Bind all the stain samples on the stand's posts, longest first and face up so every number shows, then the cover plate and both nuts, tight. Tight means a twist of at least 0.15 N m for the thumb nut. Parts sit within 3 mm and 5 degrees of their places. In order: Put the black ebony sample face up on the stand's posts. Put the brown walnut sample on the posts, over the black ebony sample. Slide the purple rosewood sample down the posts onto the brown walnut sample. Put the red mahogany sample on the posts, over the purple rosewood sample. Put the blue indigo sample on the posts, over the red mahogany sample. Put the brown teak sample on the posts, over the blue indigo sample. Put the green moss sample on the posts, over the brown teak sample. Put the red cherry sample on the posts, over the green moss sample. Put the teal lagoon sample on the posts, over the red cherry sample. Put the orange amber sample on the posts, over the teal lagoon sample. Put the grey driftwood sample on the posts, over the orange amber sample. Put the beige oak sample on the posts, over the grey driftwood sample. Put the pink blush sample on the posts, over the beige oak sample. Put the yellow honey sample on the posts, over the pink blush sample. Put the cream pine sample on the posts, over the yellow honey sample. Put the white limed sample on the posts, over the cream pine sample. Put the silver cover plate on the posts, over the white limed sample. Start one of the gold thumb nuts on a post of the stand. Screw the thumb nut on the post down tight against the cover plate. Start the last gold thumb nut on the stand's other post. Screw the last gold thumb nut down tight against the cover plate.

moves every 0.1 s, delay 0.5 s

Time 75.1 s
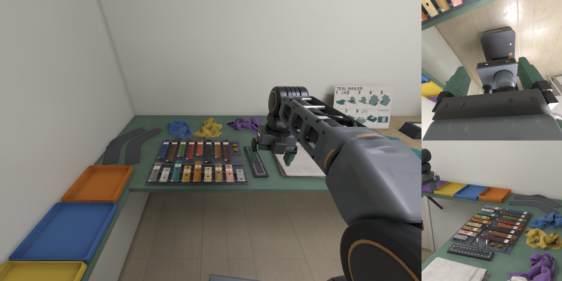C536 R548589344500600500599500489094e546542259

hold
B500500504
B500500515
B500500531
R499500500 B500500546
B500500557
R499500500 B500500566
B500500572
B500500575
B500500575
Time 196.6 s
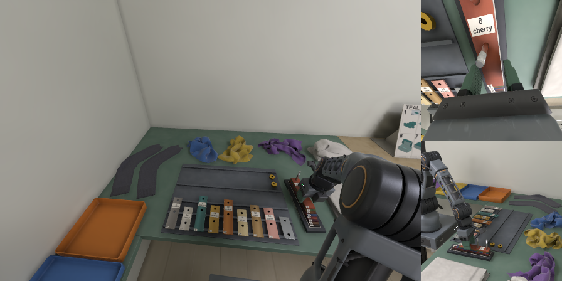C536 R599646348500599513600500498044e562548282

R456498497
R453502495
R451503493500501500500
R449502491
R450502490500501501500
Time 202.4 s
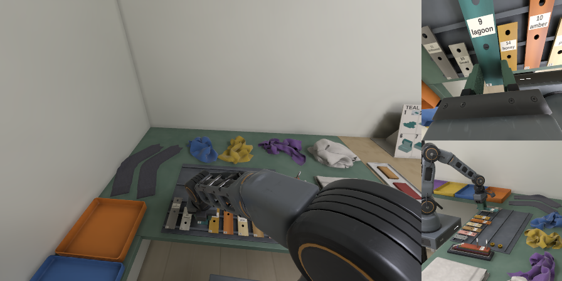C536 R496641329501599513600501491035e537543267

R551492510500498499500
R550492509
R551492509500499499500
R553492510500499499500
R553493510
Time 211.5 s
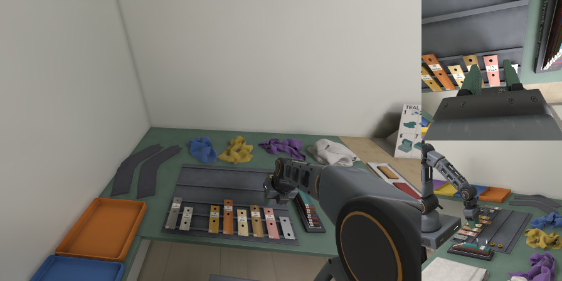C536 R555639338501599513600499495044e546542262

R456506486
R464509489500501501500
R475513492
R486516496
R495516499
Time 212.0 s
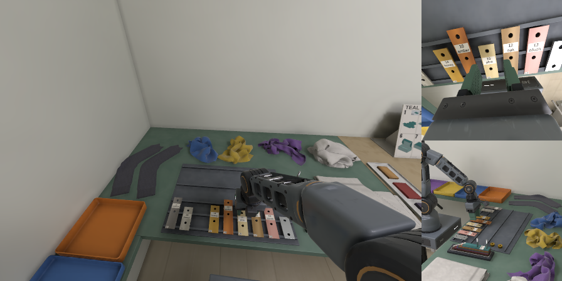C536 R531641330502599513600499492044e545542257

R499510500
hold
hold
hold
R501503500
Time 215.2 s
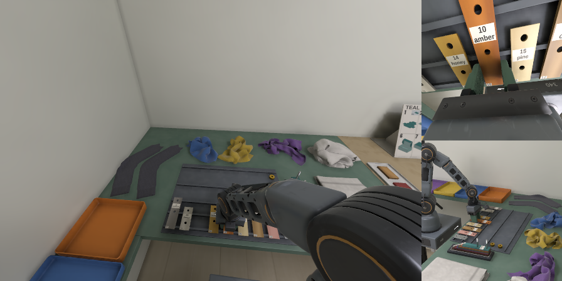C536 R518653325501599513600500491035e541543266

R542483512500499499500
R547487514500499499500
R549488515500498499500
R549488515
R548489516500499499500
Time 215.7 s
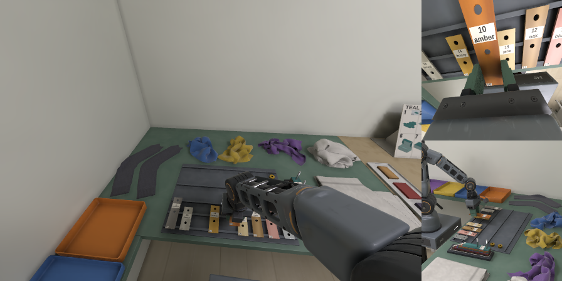C536 R524639327500599513600501492035e545542256

R548490515500499499500
R549492513500498499500
R550493513
R550494514500499500500
R549497516500499500500
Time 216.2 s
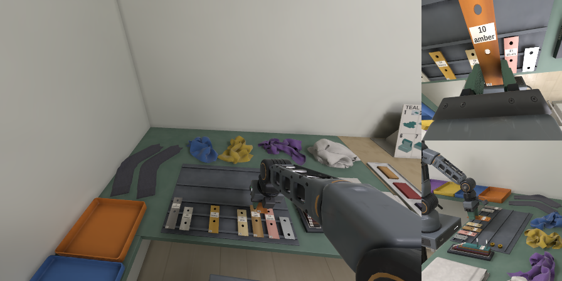C536 R549632334500599513600501495035e545542253

R548499517500499499500
R543501516500499499500
R539501514
R534502511
R528503508
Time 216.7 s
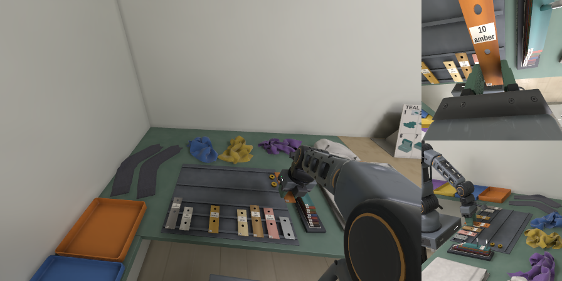C536 R575628342499599513600501497035e548542262

R518506506
R509508503
R504507501
R501504500
R500502500
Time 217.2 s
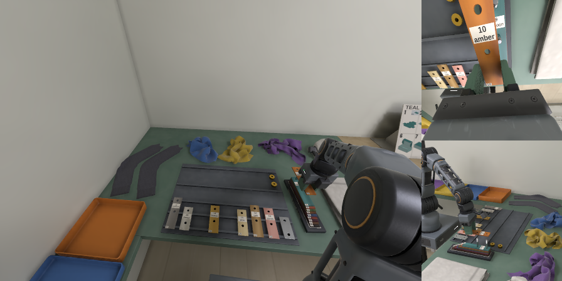C536 R595628349499599512600501498035e556545274

hold
hold
hold
R500501500
R500502500
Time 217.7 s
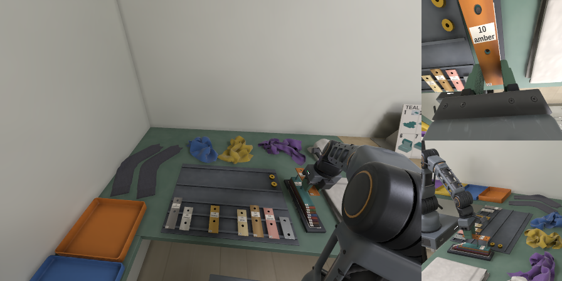C536 R599631350500599513600501498035e559546278

R500504500
R500504500
R500505501
R500506501
R500507501
R499507501
R499506501
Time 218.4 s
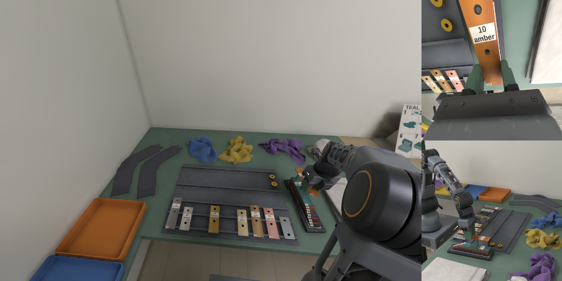C536 R599632350500599513600501498035e559546278

R500505501
R500504501
R500503502
hold
hold
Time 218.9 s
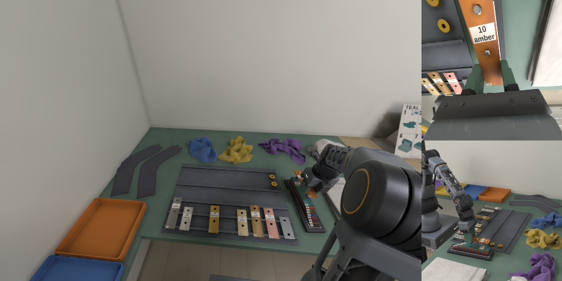C536 R599635350500599513600501498035e560547279

R501502501
R501504501
R501504501
hold
R500504500
hold
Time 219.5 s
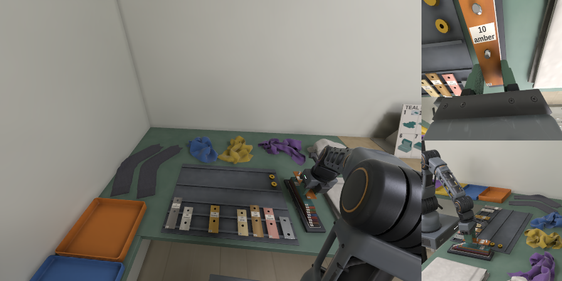C536 R599637350500599512600501498035e560547280

hold
R500504499
hold
R501504499
R501504500
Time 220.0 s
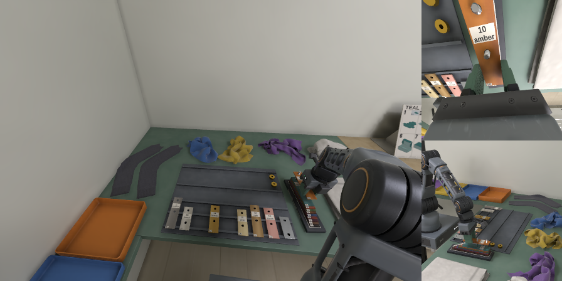C536 R599638350500599513600500498035e561547280

hold
R501504501
R500504501
hold
R500505501
hold
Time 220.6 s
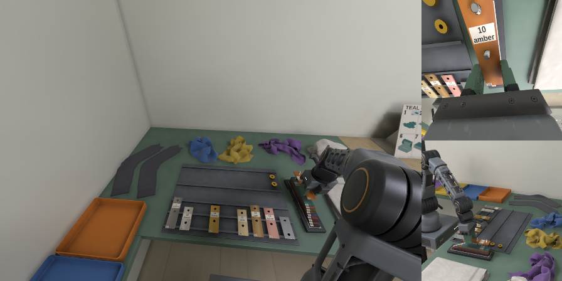C536 R599638350500599514600501499035e561547280

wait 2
R501503500498500500500
R501501500497500500500
R501500500497500500500
R501499499497500500500
hold
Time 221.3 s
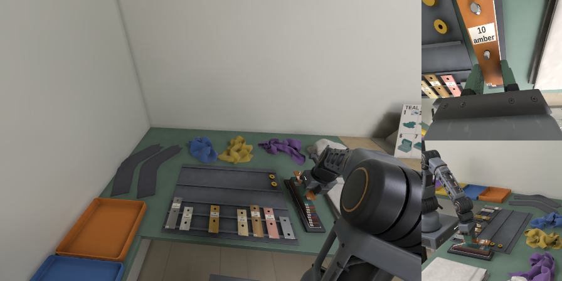C536 R599638350500599514600500498035e561547281

R500499500
hold
hold
R500500500499500500500
R500501500498501500500
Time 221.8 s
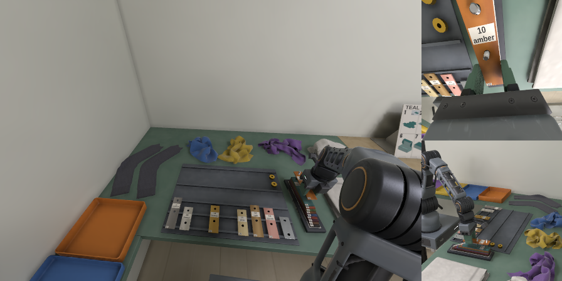C536 R599638350500600510600500499035e561548281

R499501499
hold
R500501499
hold
hold
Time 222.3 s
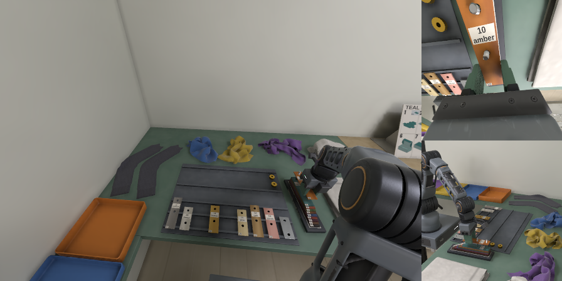C536 R599638350500600508600500498035e561548281

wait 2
R500500500
R499501500
hold
R499500499
R500500498
hold
R501500498
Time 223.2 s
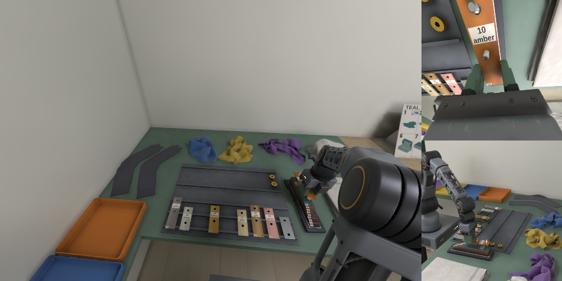C536 R599638350500600508600500498035e561548282

hold
R501501499
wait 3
R500501500
R500503500
R500505500
R500506500
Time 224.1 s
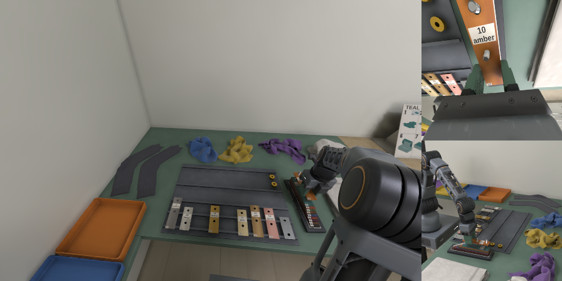C536 R599638349500600508600500498035e561548282

R500505500
R501504500
hold
hold
hold
R500502500
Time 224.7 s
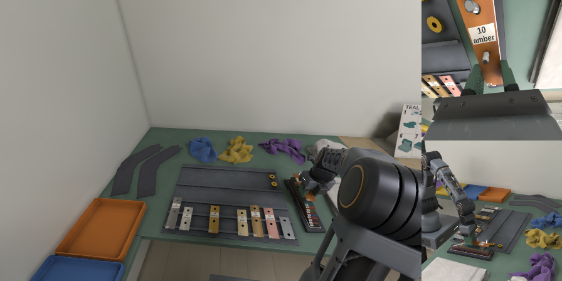C536 R599641350500600508600500498035e562548282

R500504500
R500506501
R500507501
R500506501
R500504500
R500502500
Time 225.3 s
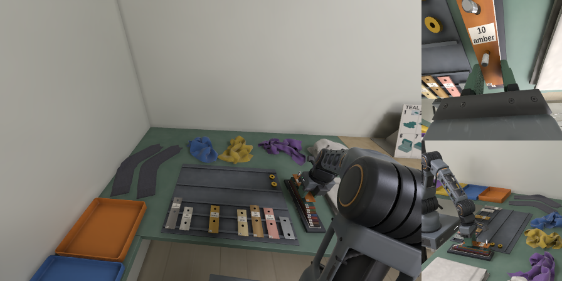C536 R599642350500600508600500498035e562549283

hold
hold
R500500500500500500515
R500500500500500500509
hold
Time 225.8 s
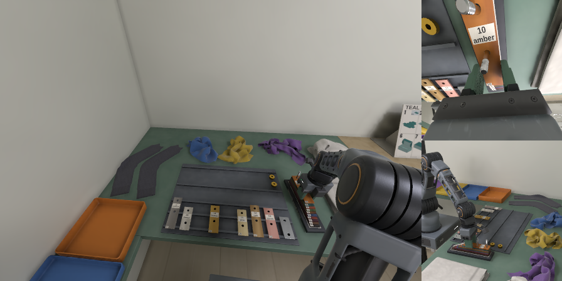C536 R599645350500600508600500498035e563549284

hold
hold
hold
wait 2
R500494500
R498487500
